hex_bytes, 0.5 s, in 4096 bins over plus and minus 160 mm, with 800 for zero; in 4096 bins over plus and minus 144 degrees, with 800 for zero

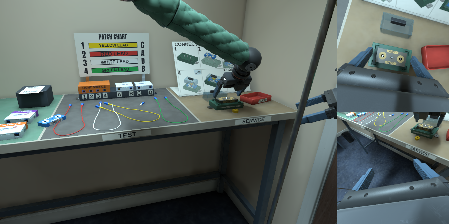R 408 244 630, -74 51 43, 46 -8 88, 110. L 265 281 948, -16 81 57, 97 0 26, 106. Base. Camera 341, 0 36 93, 100 -1 0

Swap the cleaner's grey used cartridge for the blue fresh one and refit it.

80080080080080080000079280688D800800800098800800800
